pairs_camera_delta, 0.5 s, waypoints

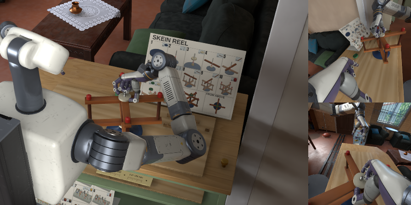R -116 -14 1605, -32 89 32, -79 -44 44, 31, tips 16 15 107, 16 78 107, 6 44 75, -10 40 66, -21 40 59. L -412 -107 1656, 11 92 37, -88 27 -40, 70, tips 16 12 123, 15 -103 125, 6 -44 75, -10 -40 66, -21 -39 60. Base. Camera 1928, 6 -77 -64

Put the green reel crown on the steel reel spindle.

R: position x=+3 y=-9 z=-10 rotation rx=-0.6 ry=+0.1 rz=-0.2 grip=+5 thumb thumb_x=-1 thumb_y=-3 thumb_z=+4 index index_x=-1 index_y=+4 index_z=+5 middle middle_x=+0 middle_y=+0 middle_z=+0 ring ring_x=+0 ring_y=+1 ring_z=-1 little little_x=+0 little_y=+0 little_z=+0 | L: position x=+39 y=+4 z=+30 rotation rx=+0.3 ry=-0.6 rz=-0.1 grip=-20 thumb thumb_x=+0 thumb_y=-14 thumb_z=+2 index index_x=+0 index_y=+13 index_z=+1 middle middle_x=+0 middle_y=+0 middle_z=+0 ring ring_x=+0 ring_y=+0 ring_z=+0 little little_x=+1 little_y=-1 little_z=+0 | base forward=+0 left=+0 turn_left=+0.0
